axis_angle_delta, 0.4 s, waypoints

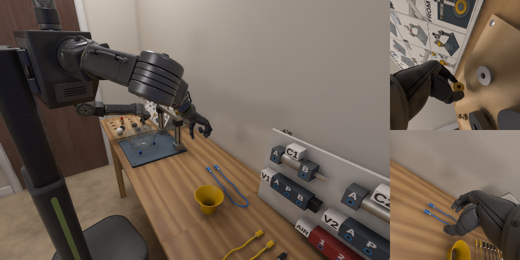R 393 -376 216, 0 0 -100, 88 -48 0, 41, tips 13 12 105, 20 66 105, 5 66 105, -8 33 55, -18 33 50. L 539 304 31, -3 69 -73, -100 -7 -1, 11, tips 13 -22 104, 13 -53 105, 6 -37 54, -8 -33 50, -18 -33 45. Base. Camera -139 -853 590, 65 62 -44, 69 -72 2

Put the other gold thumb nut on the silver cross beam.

right position: 0.0 0.0 0.0; gripper: 4.1; thumb: 0.0 0.0 0.0; index: 0.0 0.0 0.0; middle: 0.0 0.0 0.0; ring: 0.0 0.0 -0.1; little: -0.1 0.0 -0.1
left position: 0.0 0.0 0.4; rotation: 0.96 0.28 -0.01 0.1; gripper: 0.0; thumb: 0.2 -1.2 -0.3; index: 0.2 1.2 -0.3; middle: 0.0 -0.1 -0.2; ring: 0.0 -0.1 -0.1; little: 0.0 -0.1 -0.1
base: 0.0 0.0 0.0
